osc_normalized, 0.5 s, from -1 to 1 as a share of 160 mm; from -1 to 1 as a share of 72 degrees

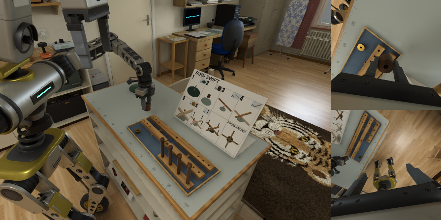R 386 -115 530, 0 0 -100, 0 -100 0, 110. L 405 300 116, 0 -1 -100, 42 91 -1, 39. Base. Camera 574 -520 661, -7 82 -57, 100 8 0

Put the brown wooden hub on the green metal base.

[0.000, 0.000, 0.000, 0.000, 0.000, 0.000, -1.00, -0.238, 0.687, 0.022, 0.000, 0.000, 0.000, 1.00, 0.000, 0.000, 0.000]
